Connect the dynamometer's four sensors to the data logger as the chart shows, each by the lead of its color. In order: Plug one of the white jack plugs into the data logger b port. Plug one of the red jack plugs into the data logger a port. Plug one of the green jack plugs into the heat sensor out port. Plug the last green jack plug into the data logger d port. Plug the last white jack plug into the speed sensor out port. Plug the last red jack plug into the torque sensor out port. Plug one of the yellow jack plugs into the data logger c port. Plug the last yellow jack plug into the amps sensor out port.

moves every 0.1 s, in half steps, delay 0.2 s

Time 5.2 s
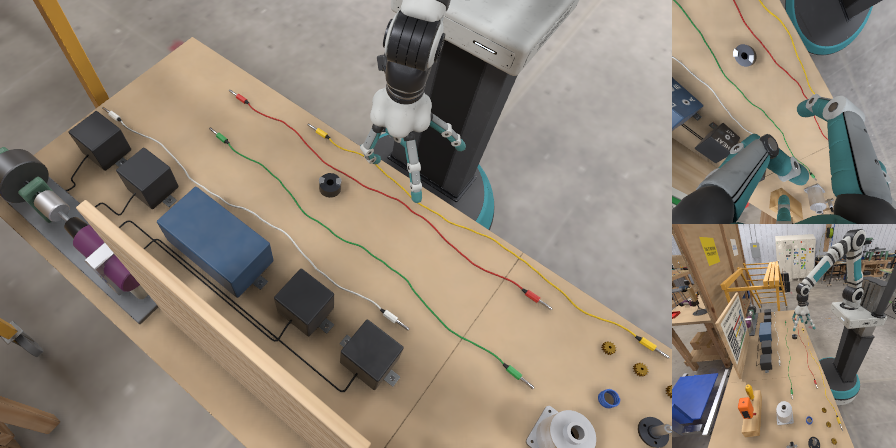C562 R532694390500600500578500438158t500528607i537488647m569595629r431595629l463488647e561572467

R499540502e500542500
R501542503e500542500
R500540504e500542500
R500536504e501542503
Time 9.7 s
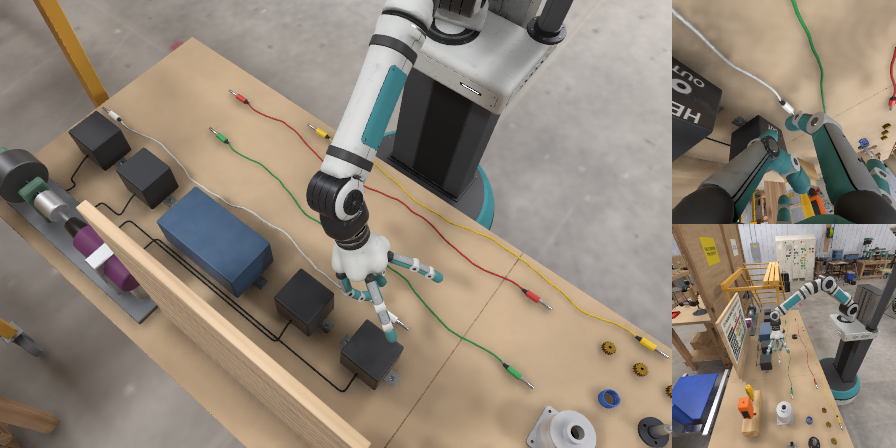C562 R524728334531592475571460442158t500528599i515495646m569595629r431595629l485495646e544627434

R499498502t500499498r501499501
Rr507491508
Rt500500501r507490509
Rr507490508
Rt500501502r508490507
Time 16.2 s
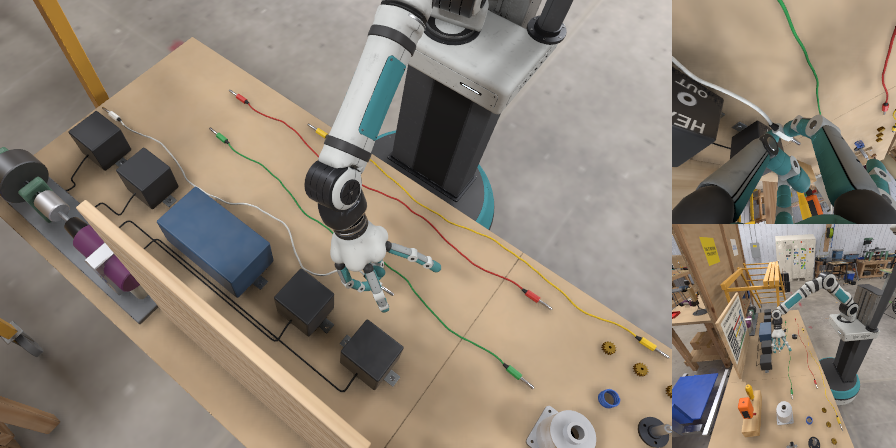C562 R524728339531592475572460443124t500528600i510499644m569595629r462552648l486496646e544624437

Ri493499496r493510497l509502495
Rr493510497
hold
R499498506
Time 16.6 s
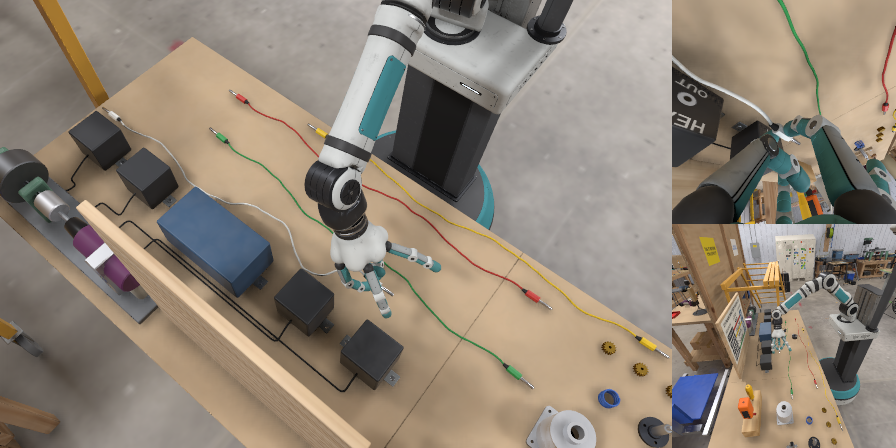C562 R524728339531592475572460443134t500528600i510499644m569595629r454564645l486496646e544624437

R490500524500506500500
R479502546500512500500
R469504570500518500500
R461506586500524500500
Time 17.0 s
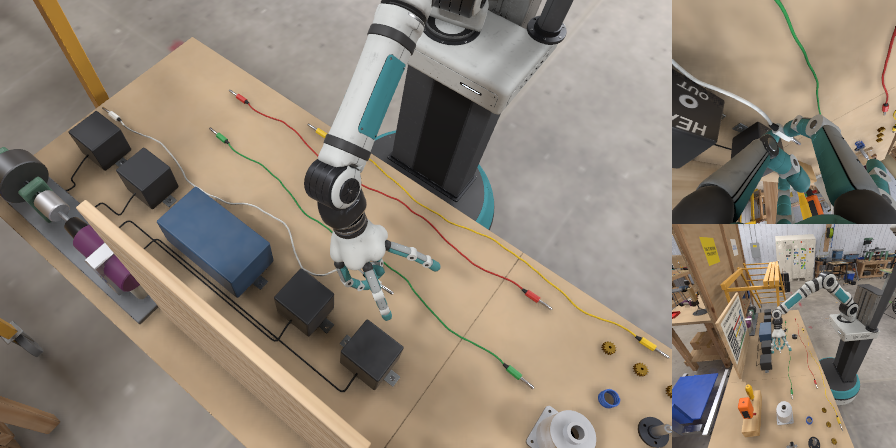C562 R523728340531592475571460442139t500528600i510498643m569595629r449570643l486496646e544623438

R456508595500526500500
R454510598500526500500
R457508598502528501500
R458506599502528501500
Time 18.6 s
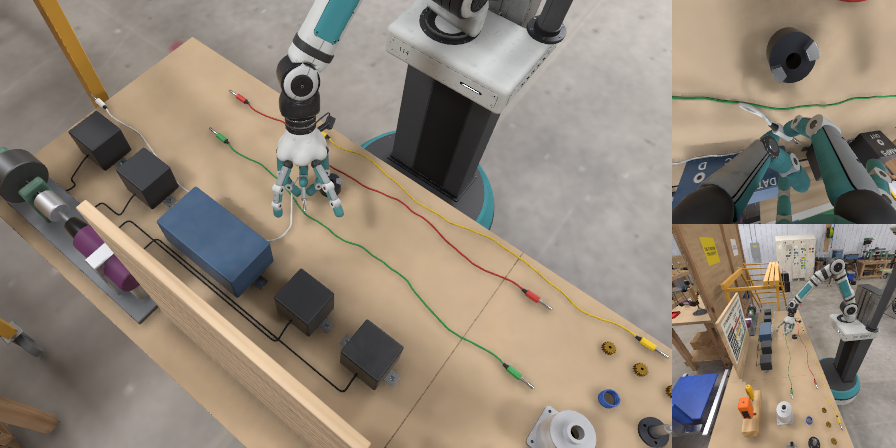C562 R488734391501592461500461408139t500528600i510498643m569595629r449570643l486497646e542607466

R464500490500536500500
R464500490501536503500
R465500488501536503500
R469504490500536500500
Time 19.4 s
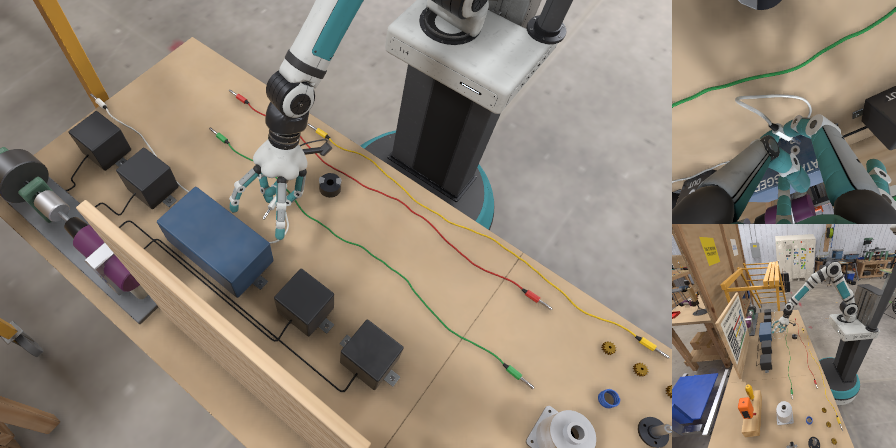C562 R473736386481593467453462420139t500528600i510498643m569595629r449570643l486497646e538611461

R492504498499510502500r493510495
Rr494511495
Rr496512495
Rr497513495
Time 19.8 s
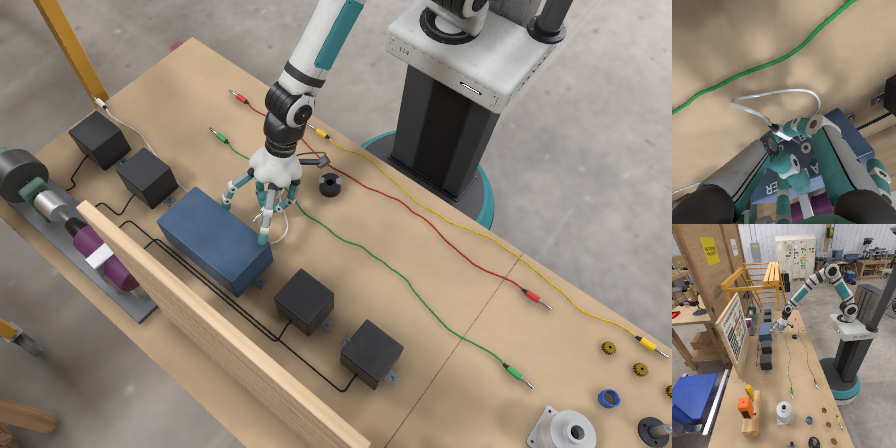C562 R470738385476593470442462428138t500528600i510498643m569595629r448568643l486497646e537612458

R497496498r499514495
R488494488
R480490479
R478492475r495511496
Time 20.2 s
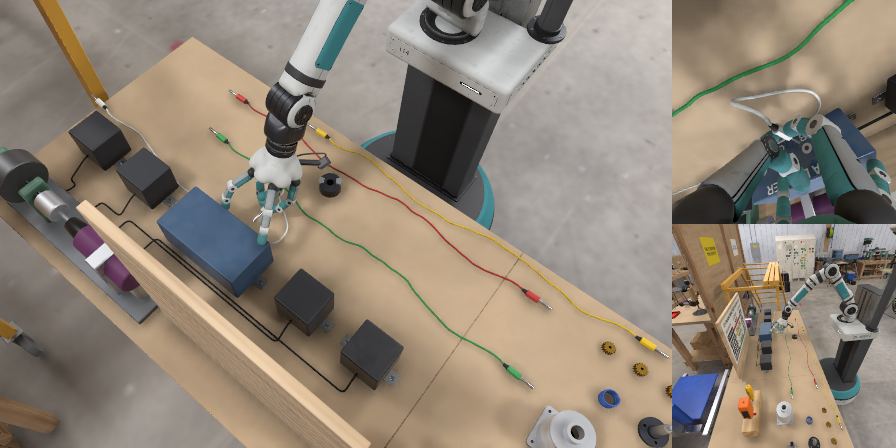C562 R470739385476593471441462428139t500528600i510498643m569595629r448569642l486497646e537612458

R480498476r498514496
R479504478503494499500r499515497
R478508479r499515497
R479508478r499515498
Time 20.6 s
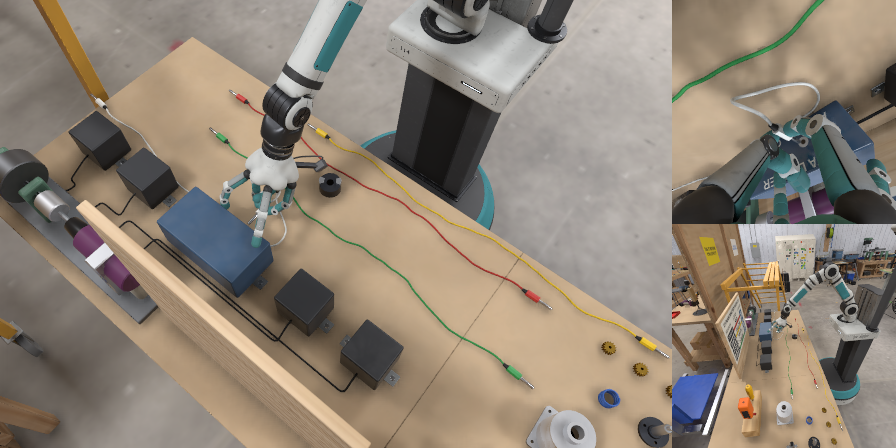C562 R467737383475592470440461430131t500528600i510498643m569595629r449556643l486497646e536613457

R481508474r500515498
R481508474
R481508474
hold
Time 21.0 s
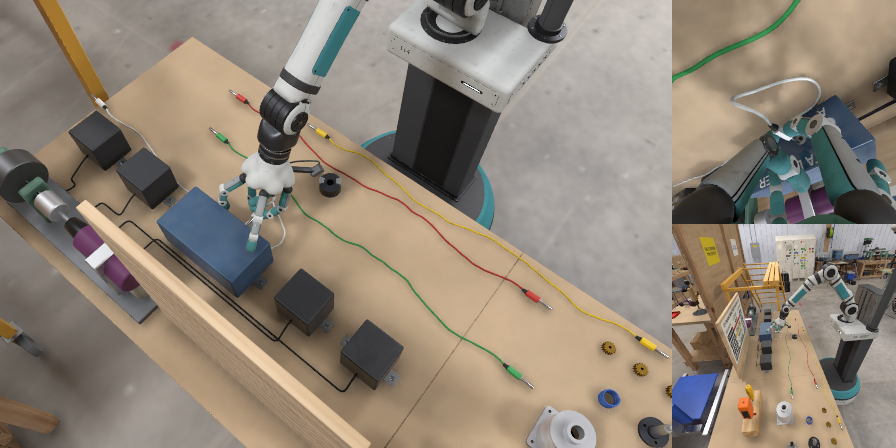C562 R465737380473592471440460430126t500528600i510498643m569595629r450544642l486497646e535615455

hold
hold
R483508482i505498500r499515500l501500500
Rl501500500
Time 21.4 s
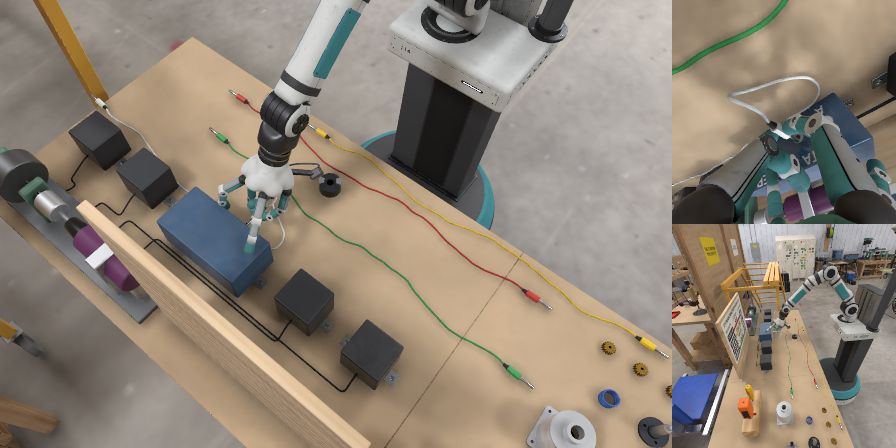C562 R465737379472591470440459431124t500528600i510496644m569595629r449540641l486494646e535615454

Ri505499500r499515500l499500500
Ri505499500r499515501l499500500
Ri505499500r499515501
R488512488504490490500i503499499r499515501
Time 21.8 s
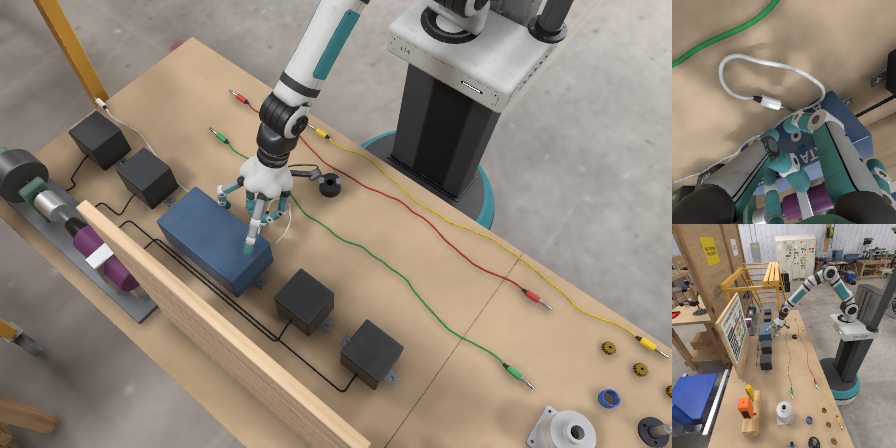C562 R464737378471591470440459431122t500528600i514494643m569595629r449534638l487494646e535615454

Rr499515501
Rr499515501
Rr499514501
Rt500500499
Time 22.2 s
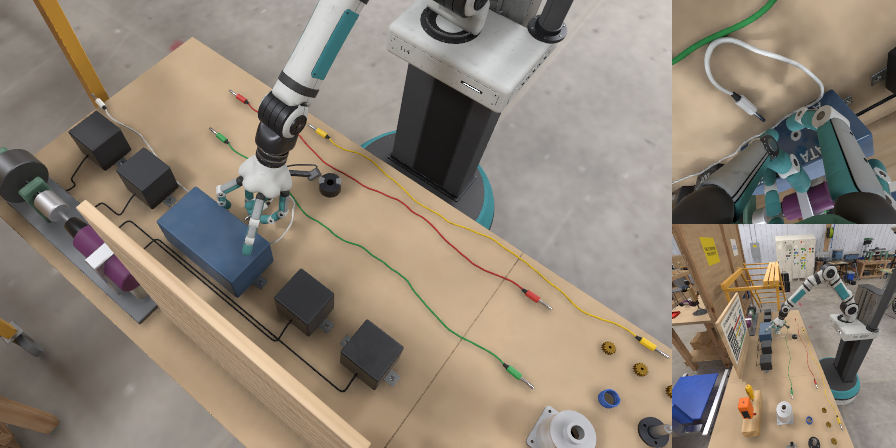C562 R464737378472591470440459431121t500528600i518493642m569595629r450532637l486494646e534616454

Rr499514501
hold
Rr499514502
Rt500500501r499514502
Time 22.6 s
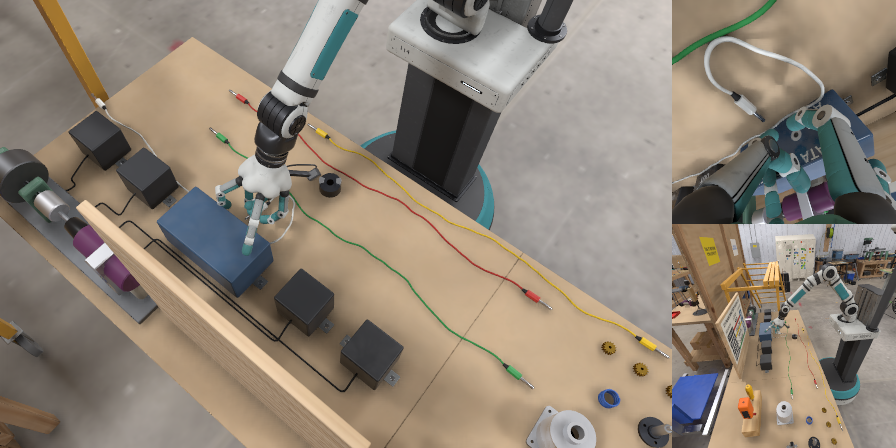C562 R464737378472591470440459431120t500528599i519493642m569595629r451532635l486494646e534616454

Rr499514502
hold
R495512492r499515502
R499516497505490491500
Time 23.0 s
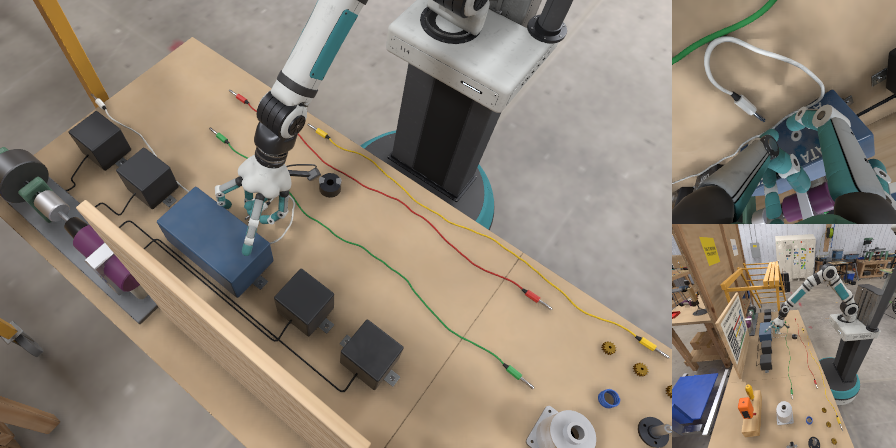C562 R464737378472591470440459431120t500528600i519493642m569595629r452532634l486494646e534616454

R503520502r499515502
R504522505506490490500r499515502
R501520505r500513502
Rr501512502
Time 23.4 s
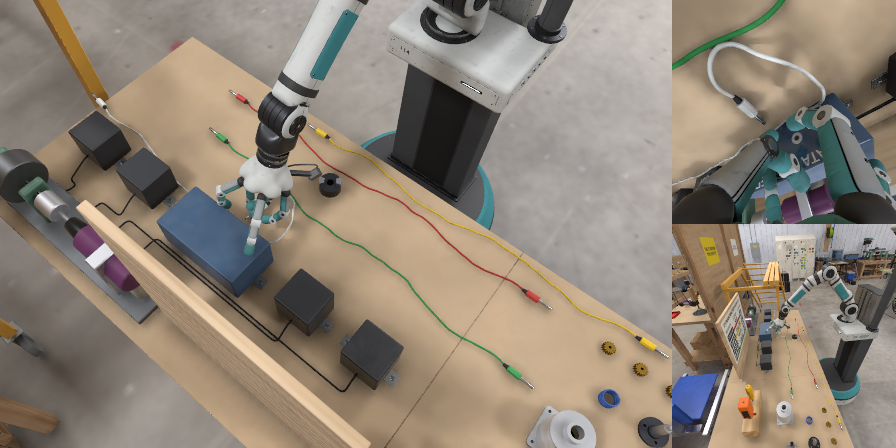C562 R465738379473591470441460430123t500528600i519493642m569595629r449536633l486494646e535615454

R497512498r502511502
Rr503510502
Rt500500498
Ri495503500l508504497
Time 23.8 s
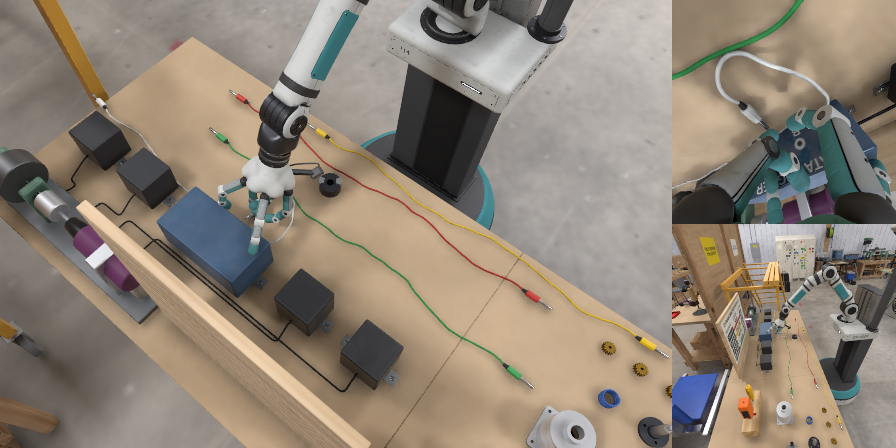C562 R466739380474592470441461429126t500528600i519493642m569595629r447543633l486494646e534615455

Rr503509502
Ri495502500l508503497
Rt500500501i494502500r503509502l508503496
Rt500500502i494502500l507502496
Ri494502499
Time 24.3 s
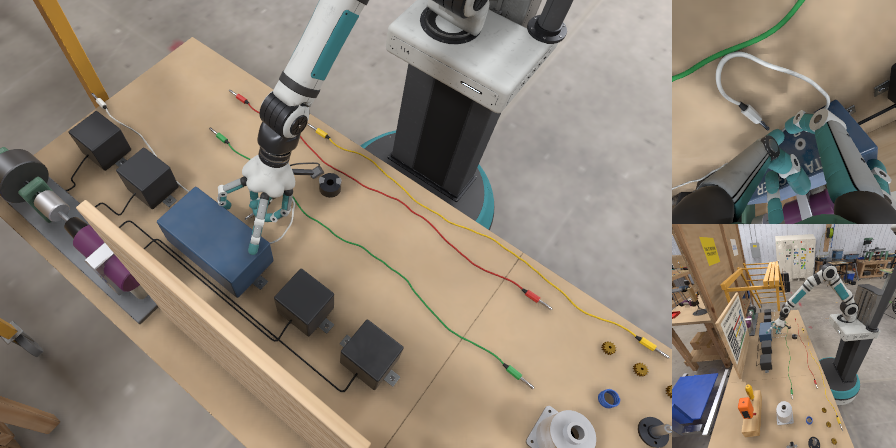C562 R466739380474592470441461429126t500528598i514496643m569595629r448543633l494498643e534615455

Ri494502499r503509502
Ri494502499
Ri493502498
Ri492502497l503500499
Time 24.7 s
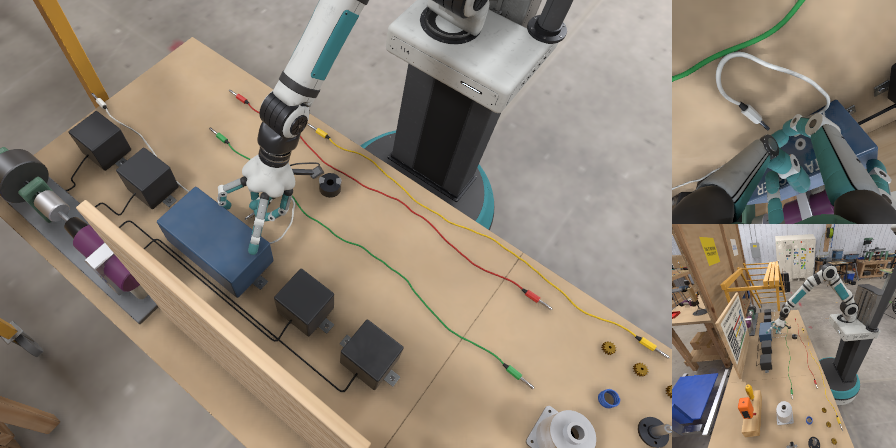C562 R466739380474592470441461429126t500528600i510497644m569595629r448543633l498500641e534615455

Ri491502496
Ri491503495
hold
Ri507497502l493496503
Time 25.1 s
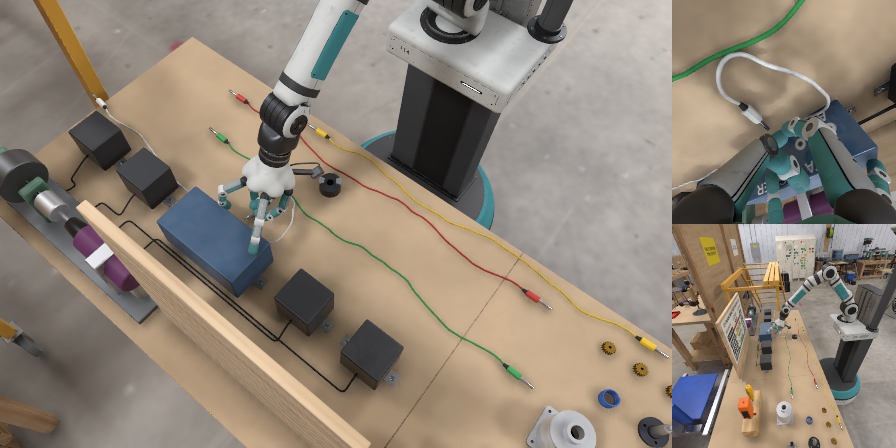C562 R466739380474592470441461429126t500528600i508498645m569595629r448543633l496500642e534615455

hold
Ri507497502l493496503
Rl493497502
hold
Rl496499501
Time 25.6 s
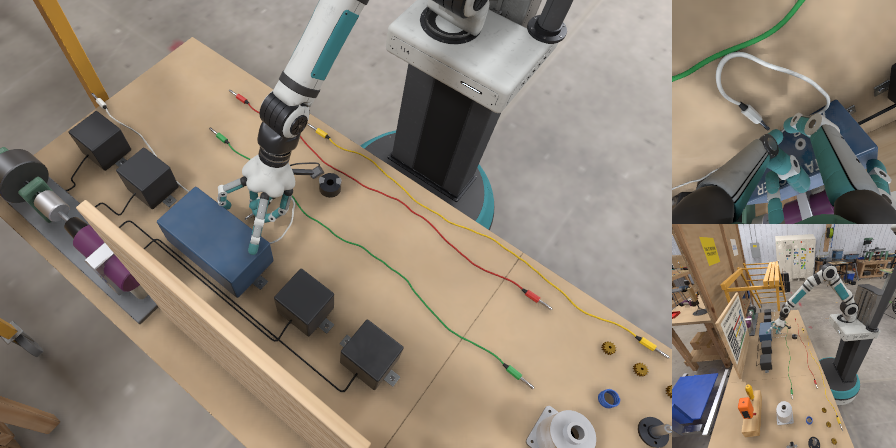C562 R466739380474592470441461429126t500528600i514496646m569595629r448543633l490497645e534615455

hold
hold
hold
hold
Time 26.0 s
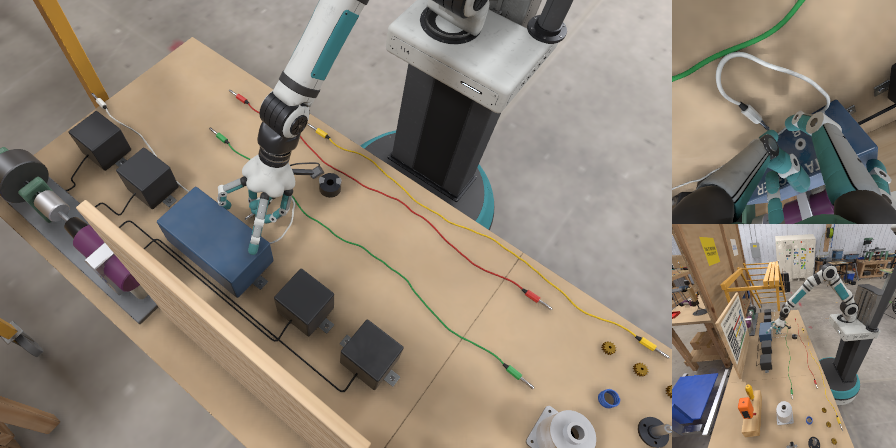C562 R466739380474592470441461429126t500528600i515495647m569595629r448543633l485495646e534615455

Rt500500499
Rt500500498
Rt500500499
R493512496
R491514495505492491500t500500501
R491516495
R491516495505492489500t500500501
Rr503509502
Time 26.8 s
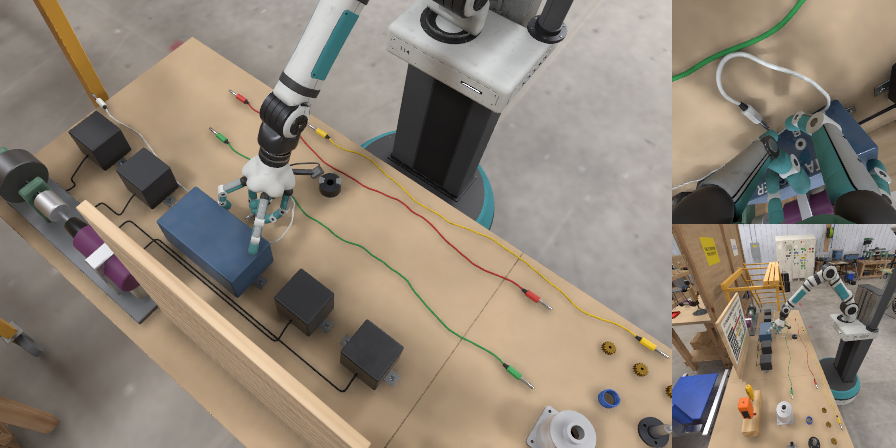C562 R466739380474592470442461429126t500528599i515495647m569595629r448543633l485495646e534615455

hold
hold
Ri491503496l508502497
Rt500500499
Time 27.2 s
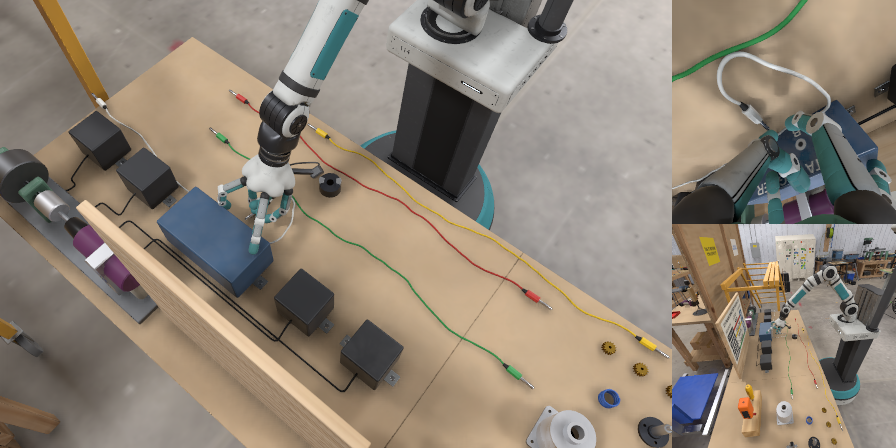C562 R466739380474592470442460429126t500528600i515495647m569595629r448543633l485495646e534616455

Ri491503496l508502497
Rt500500501i492503496l508503497
Ri492503496l508503496
Rl508502496
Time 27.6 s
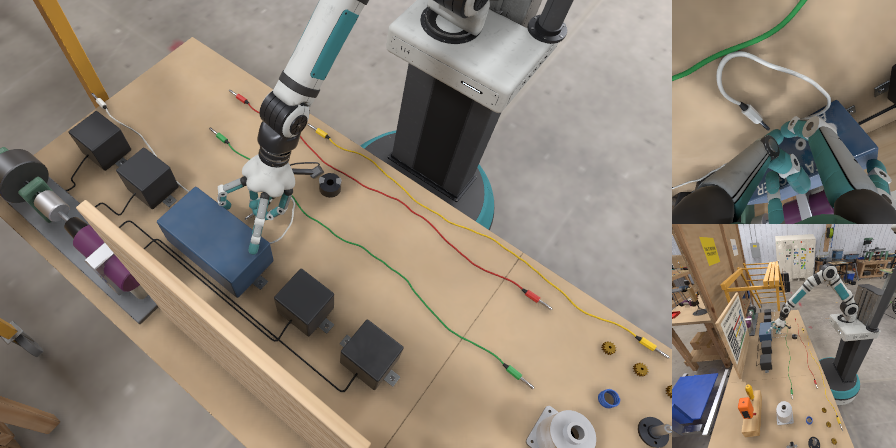C562 R466739380474592470442460429126t500528600i506498643m569595629r448543633l493498643e534616455

hold
Rt500500499
Rl507501496
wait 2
R487510490
R484506483
R480502479
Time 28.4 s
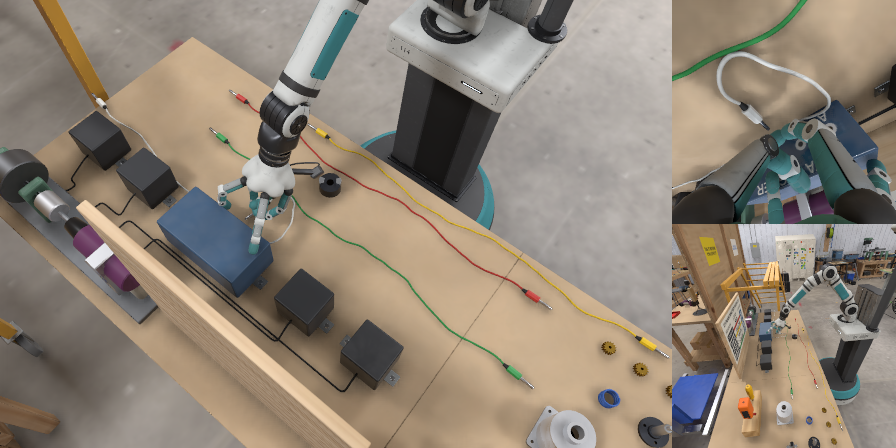C562 R466739380474592470442460429126t500528600i506500643m569595629r448543633l494499643e534616455

R478502475r502511502
R476504474r501512502
R476506471
R475508468r499515502
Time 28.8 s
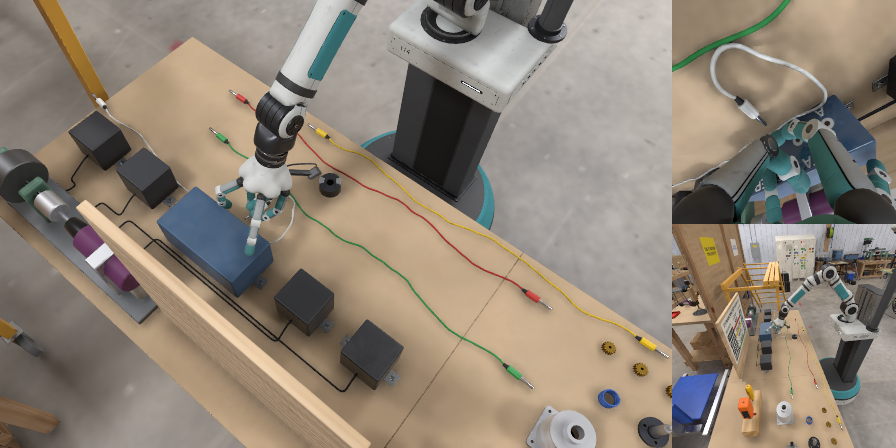C562 R464738379474592470440461430121t500528600i506500643m569595629r451534632l494499643e534616454

R477512465r499515502
R480514467r499515503
Rr499514503
R493520481r499514503
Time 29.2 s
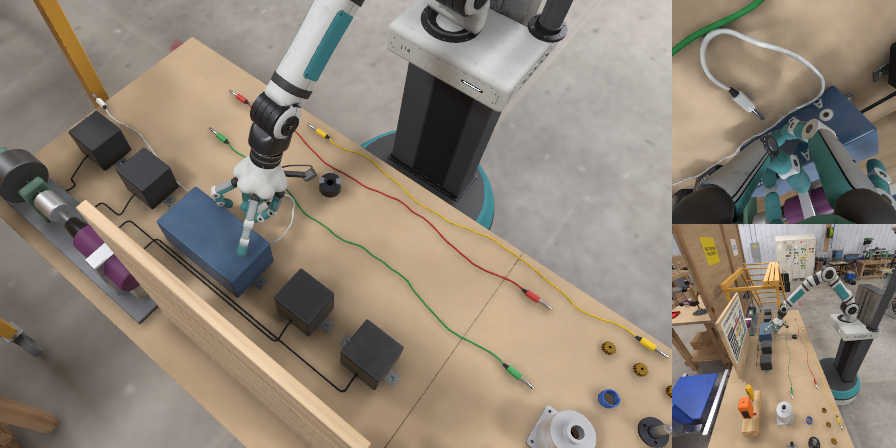C562 R462737378474592470438460432113t500528600i506500643m569595629r458524627l494499643e532617453

R502524492r499513504
R509526501r499513504
R511526505r499512504
R508522502r500511504
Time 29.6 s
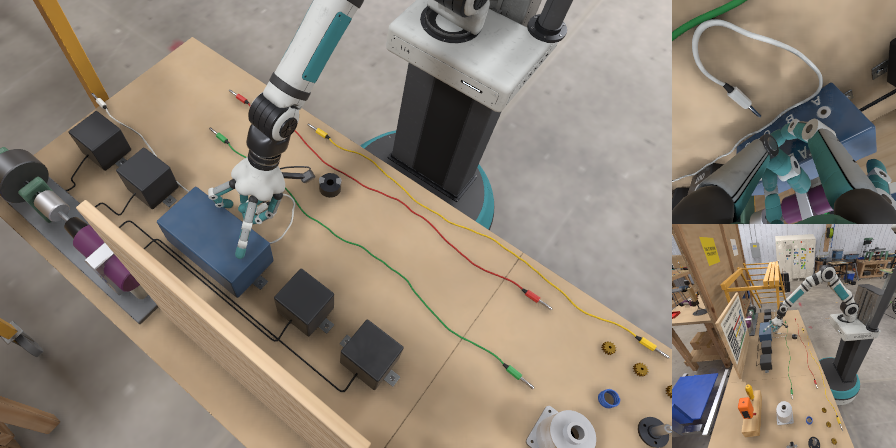C562 R462737377474592470440460430113t500528600i506500643m569595629r460525621l494499643e533617453

R503520499r502508504
hold
hold
Ri507496502l493496502
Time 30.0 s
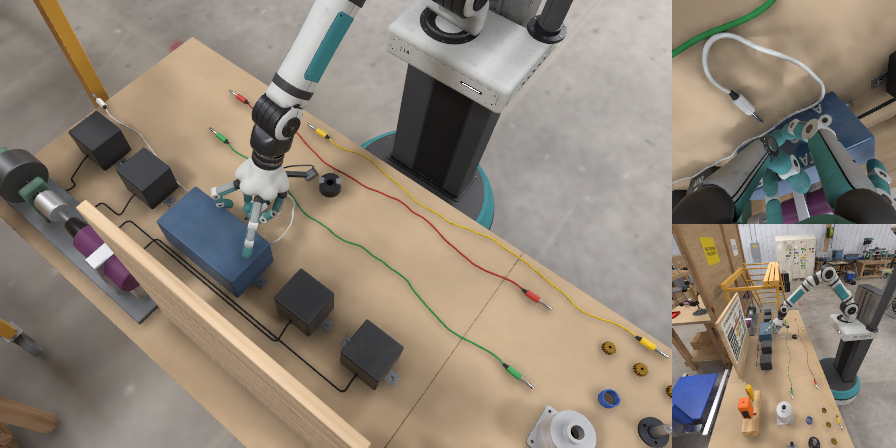C562 R463738378475592470442461429117t500528600i506500643m569595629r456531620l494499643e533617454

hold
Ri508496503l492496503
Ri506498502
Rr503506504
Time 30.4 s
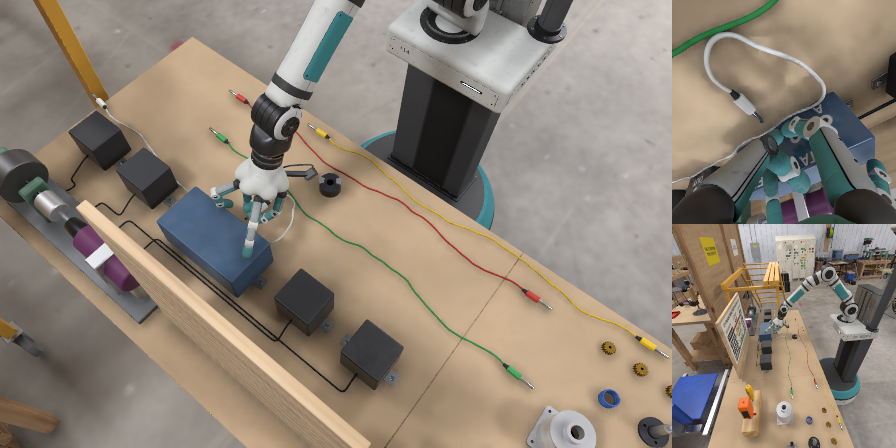C562 R463738378475592470442461428117t500528600i510497644m569595629r457531620l490497644e533617454

Ri502499501
Rl499500500
Rr503506504
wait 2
R505500503
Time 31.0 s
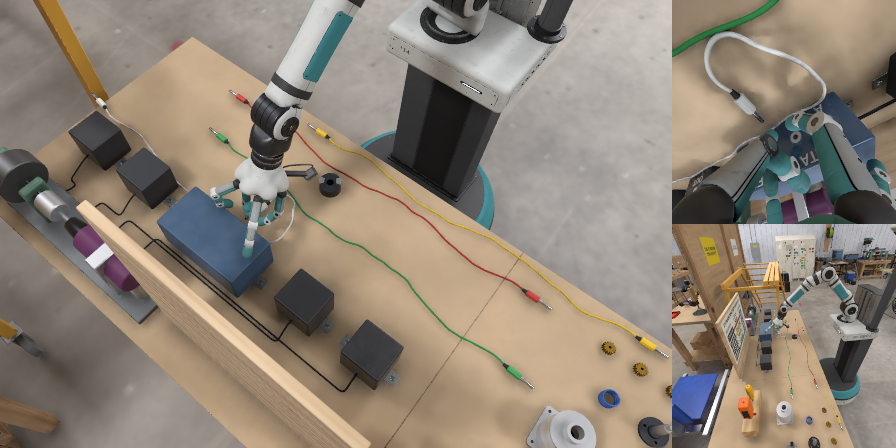C562 R463738378475592470442461428117t500528600i516495647m569595629r457531620l485495646e533617454

R510484511r503506504
R518472525501502494500r504506504
R530468544499512497500r504507504
R533468560500516500500r504507503
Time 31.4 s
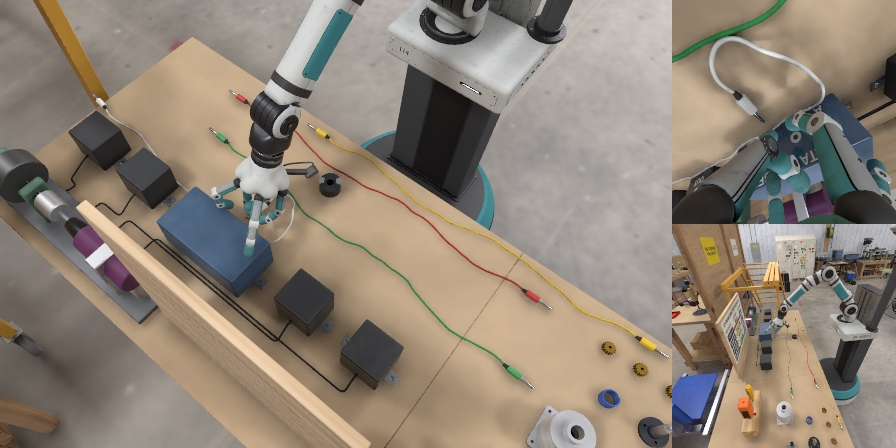C562 R464736379477593471442464427117t500528600i516495647m569595629r460536623l485495646e535614456

R532474566500518500500r504507503
R523482558500516500500r502506503
R513488543500510500500
R506492525500504500500r499504502
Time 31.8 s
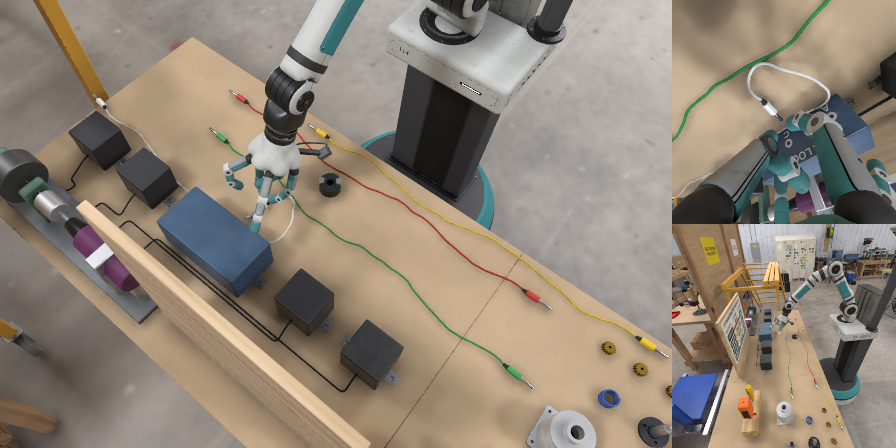C562 R470730389474593473434463434119t500528600i516495647m569595629r465543627l485495646e541608463

Rr498503502
Rr498503502
Rr498503502
Rr498503502
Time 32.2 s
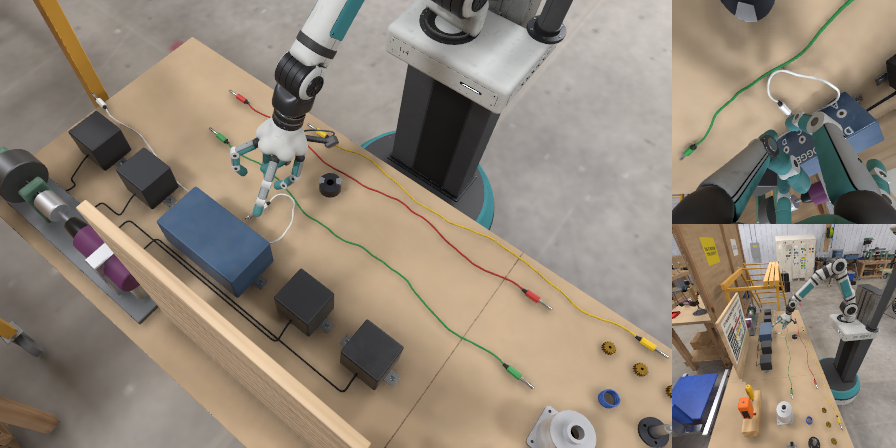C562 R472729395473593474431463438121t500528600i516495647m569595629r465548630l485495646e544606467

Rr498503502
Rr498503502
Rr498503502
Rr498503502
Rr498503501
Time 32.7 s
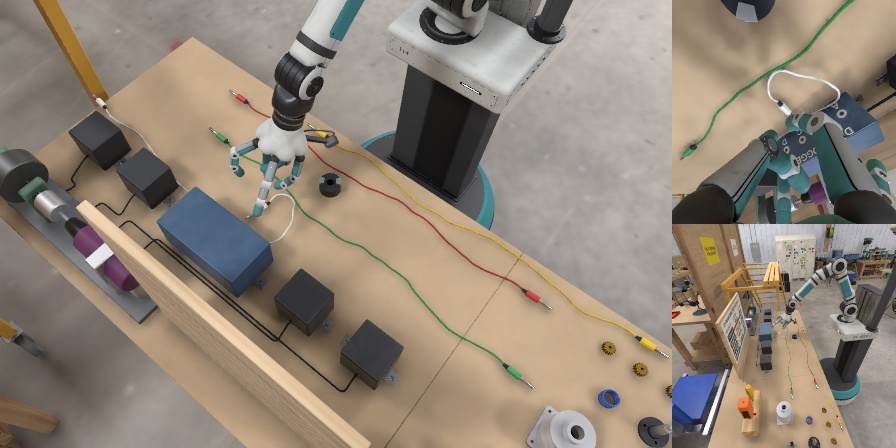C562 R472729395473593474431463437126t500528600i516495647m569595629r461554634l485495646e544606467

Rr498503501
Rr497504501
Rm497496504r503496504
Rm493490509r503496504
Rm493490509r503496504
Rm493490508r503496503
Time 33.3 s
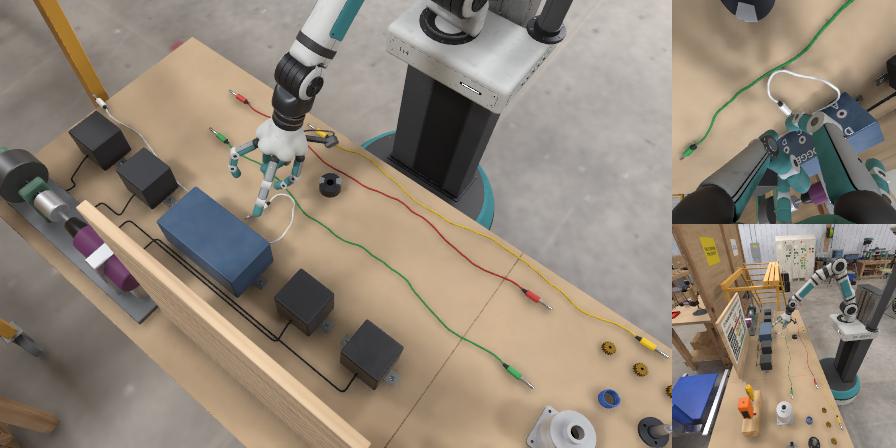C562 R472729395473593474431463437126t500528600i516495647m568593631r459556638l485495646e544606467

Rm492489507r503496503
Rm492489507r503496503
Rm492489506r503496503
Rm492489505r503496503
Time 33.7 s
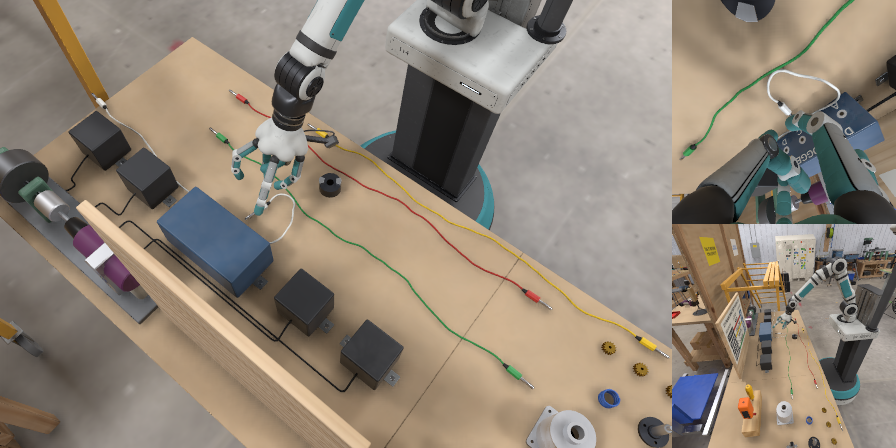C562 R472729395473593474431463437111t500528600i516495647m558580641r463551642l485495646e544606467

Rm492489505r503496503
Rm492489504r504495502
Rm492489503r505493501
Rm491488503r505493501
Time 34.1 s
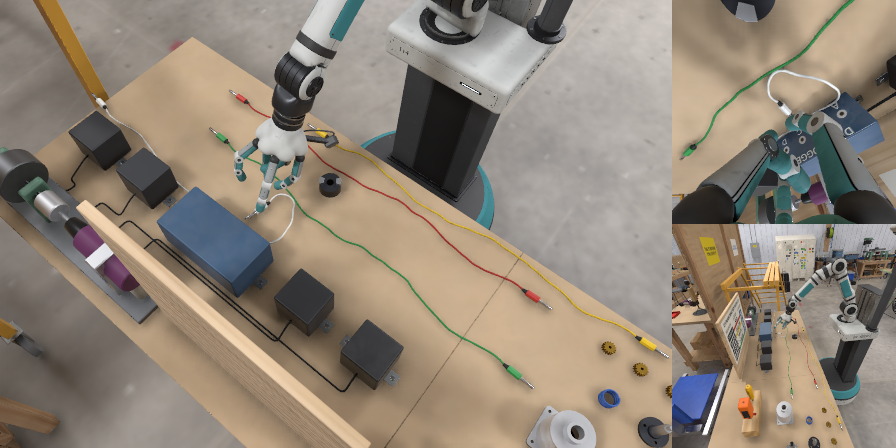C562 R472729395473593474431463437097t500528600i516495647m549567648r466547646l485495646e544606467

Rm491488502r505493500
R497508498500502500500m492489501r505493500
R488524493500504500500t500500501m493490500
R479536485500506500500m494492500
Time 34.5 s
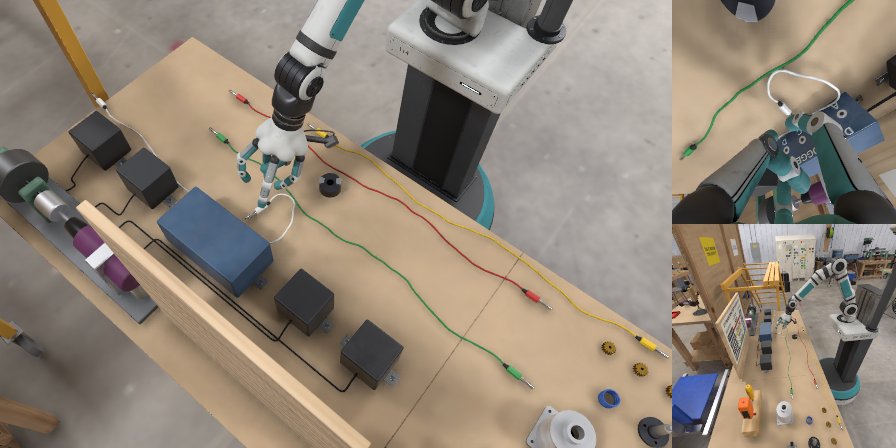C562 R472729395473593474431463438078t500528600i516495647m538553651r472539646l485495646e544606467

R472544481499506502500m495494499
R474546482499506502500m497495499
R480542487499506502500m497496499
R486534492m498496499
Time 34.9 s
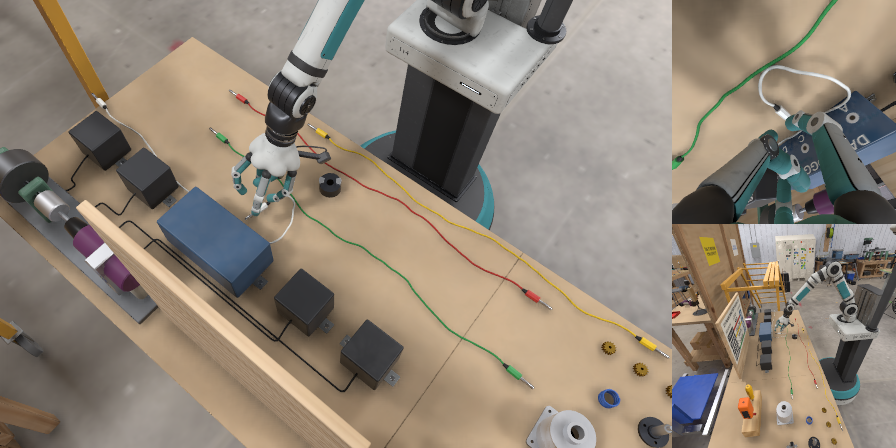C562 R467737391472593476429463440067t500528600i516495647m531543651r474535646l485495646e539610461

R493528496m498497498
R497522498m498497498
R497520501m498497498
R499518502m497497498
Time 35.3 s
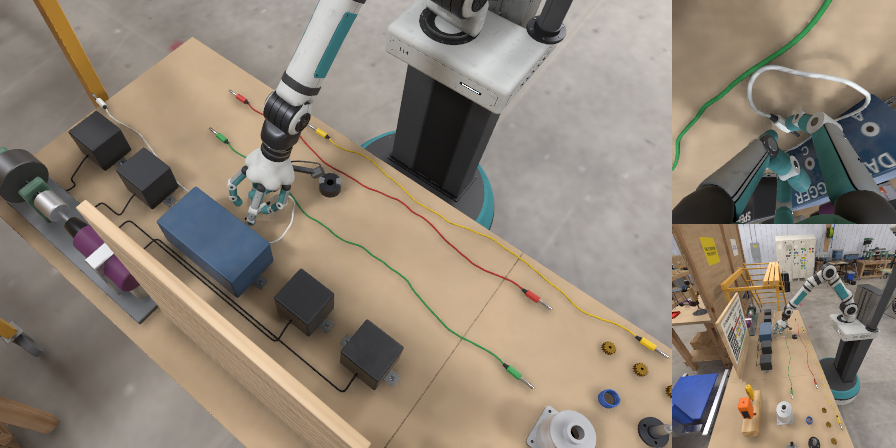C562 R464745389471593476428462442063t500528601i516495647m528538649r474535646l485495646e533615456

R501510503
Rl498498502
Rl498496502
Rl498494503
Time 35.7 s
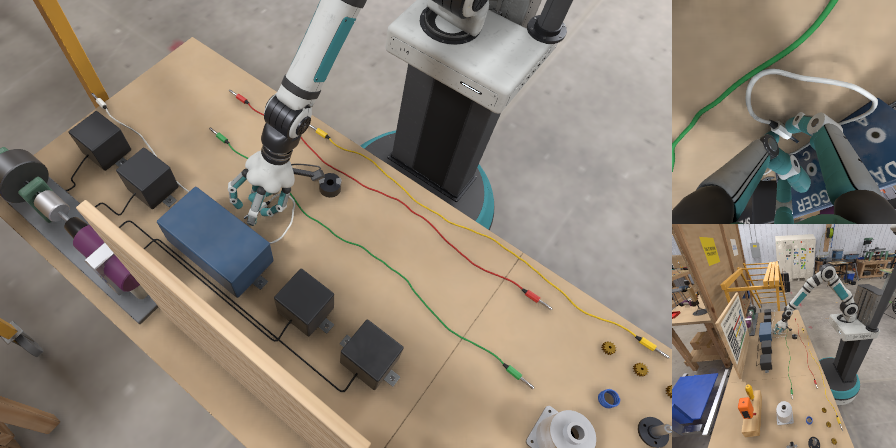C562 R464747389470592476428462442061t500528600i514497645m525535647r474535646l486497645e533616455

Ri489502494l511501495
Rl511501494
hold
Ri492500496l505499498
Ri494499497l504498498
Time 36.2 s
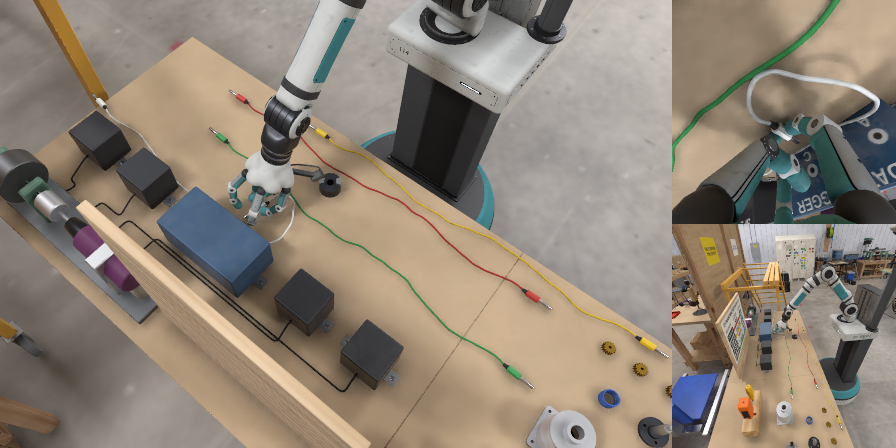C562 R464747389470592476428462442061t500528601i512498644m525535647r474535646l488498644e533616455

hold
Rl504498499
Ri495499498
Rl502498500
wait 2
R502486504
R506466506
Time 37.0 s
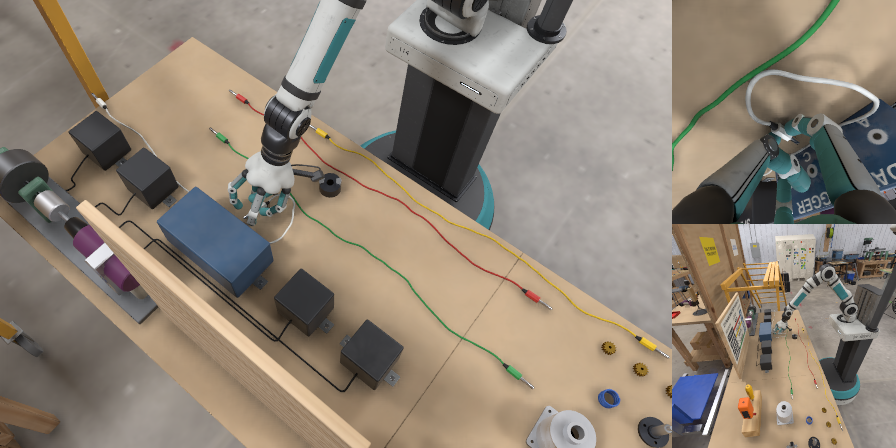C562 R464747389470592476428462442061t500528601i512498644m525535647r474535646l487498644e533616455

R513448513
R523442523i495501497l505501498
R534440533i494501497
R539444533l506501497
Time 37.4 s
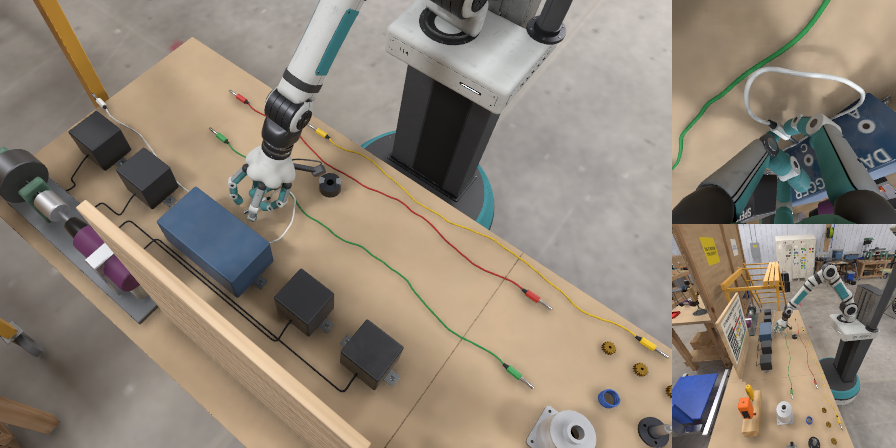C562 R465741390470592476428462442061t500528601i512497644m525535647r474535646l486496645e536613458

R534456528i494500497
R524468522
R513482513
hold
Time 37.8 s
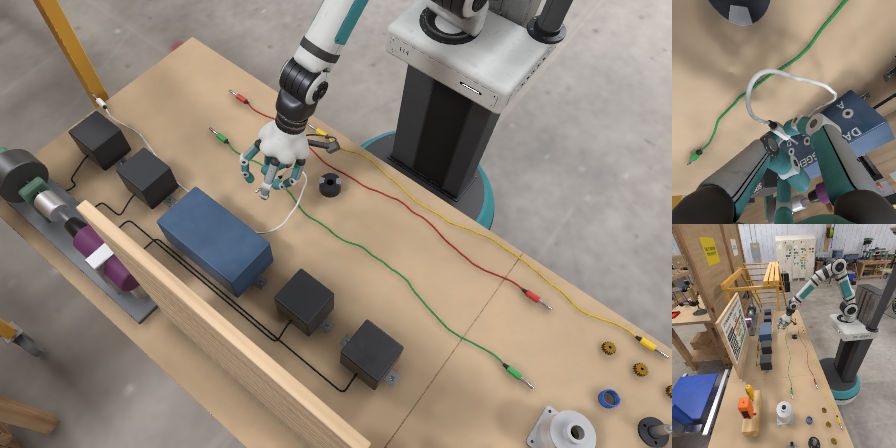C562 R473730396470592476428462442061t500528600i511497644m525535647r474535646l486497645e545605467

hold
hold
Rm506508500r494508500
Ri493500496m508510501r493510501
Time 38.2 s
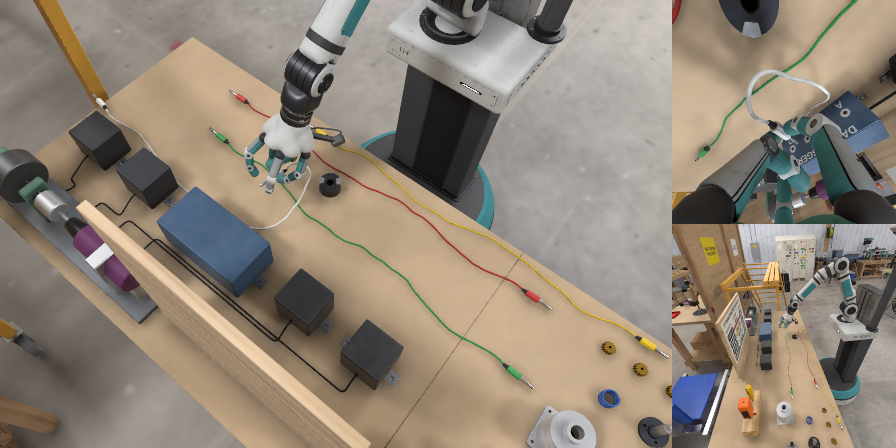C562 R474728397471592476428462442061t500528601i511497644m525535647r474535646l486497645e547604469

Rm508510501r493510501
Rm508510500r493510500
Rm507510500r492510500
Rm507510499r492510499
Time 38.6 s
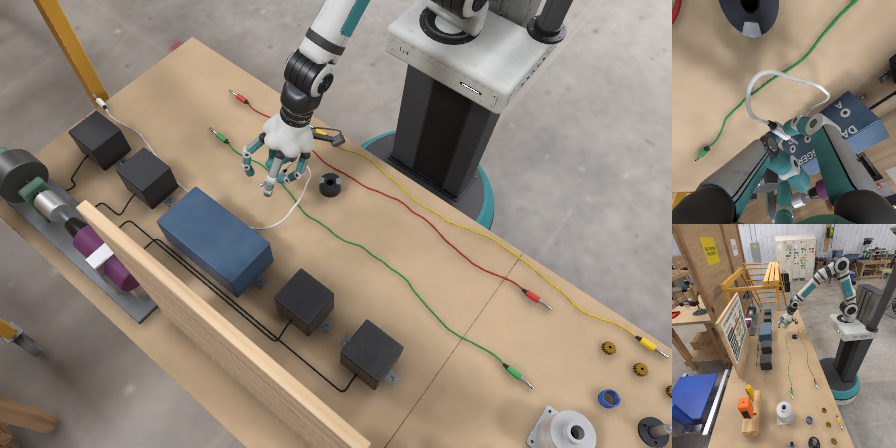C562 R474728397471593476428462442077t500528600i511497644m533545648r467545647l486497645e547604469

Rm507510499r492510499
Rm507510498r493510498
Rm507510498r493511498l506500498
Rm507510497r493510497
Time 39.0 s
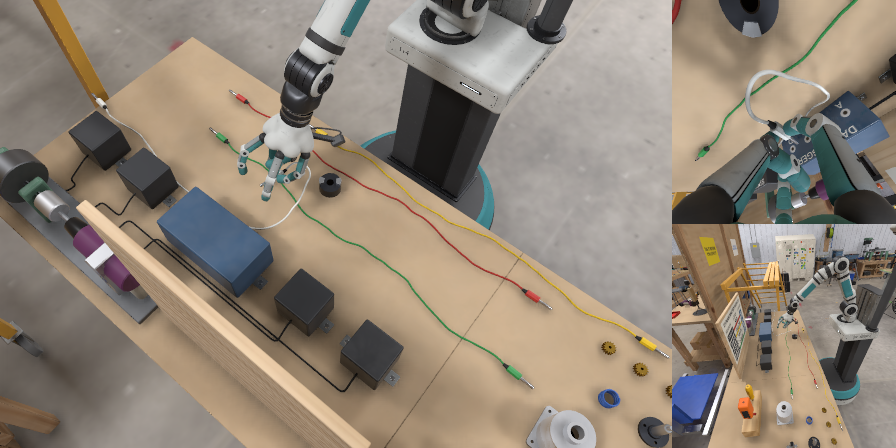C562 R474728397471593476428462442095t500528601i511497644m540555647r459556647l486497645e547604469

Rm507510496r493510496
hold
Rm497496503r503496503
Rm503504499r497505499
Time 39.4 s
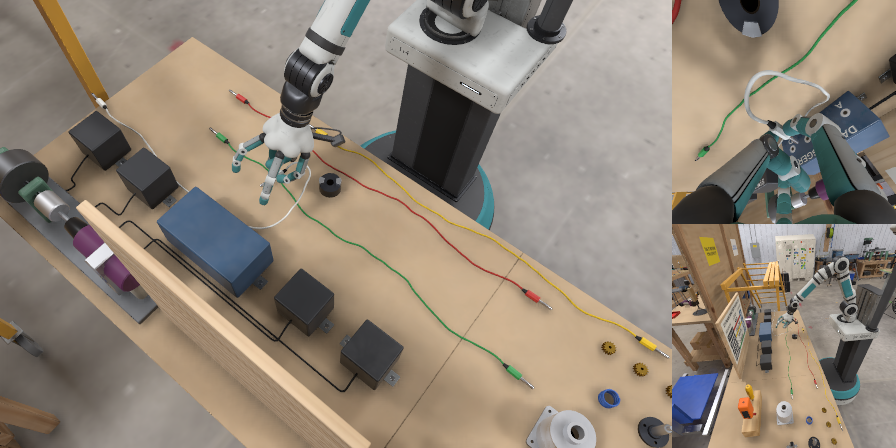C562 R474728397471593476428462442117t500528600i511497643m550569643r450569643l485496646e547604469

Ri493500496m507510495r493510495
Rm507510495r493510495
Rm507510494r493510494
Rm506508496r494507496
